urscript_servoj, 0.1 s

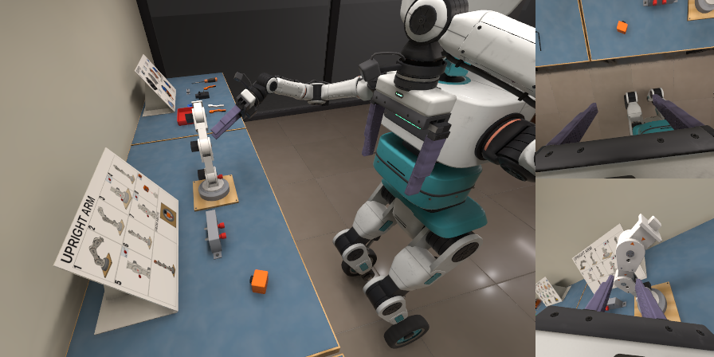R joints 40 60 -25 104 67 -49 53, 640 -305 238, 83 35 -43, -3 -74 -67, 50. L joints 131 43 -90 108 -52 106 -109, 342 171 341, 0 0 -100, 0 -100 0, 128. Torso joints 305. Base. Camera 690 511 654, -21 -76 -62, -96 29 -3
servoj([0.7052, 1.0498, -0.4398, 1.8199, 1.1619, -0.8466, 0.9246]) # right
rq_move(155) # right
servoj([2.2835, 0.7423, -1.5749, 1.8856, -0.9065, 1.8421, -1.9050]) # left
rq_move(0) # left
set_torso([0.305])
set_base([0.000, 0.000, 0.0000])

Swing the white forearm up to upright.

servoj([0.7683, 0.9858, -0.4695, 1.7321, 1.1568, -0.8628, 0.8710]) # right
rq_move(149) # right
set_base([0.000, 0.000, 0.0003])
